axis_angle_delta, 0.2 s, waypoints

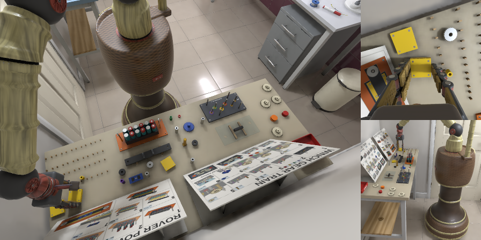R 527 -559 28, 0 0 -100, -89 45 0, 45. Base. Camera 812 -298 774, -38 29 -88, 57 82 2

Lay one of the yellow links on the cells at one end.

position: 0.1 0.0 4.8; rotation: -0.94 -0.34 -0.11 0.1; gripper: 3.5
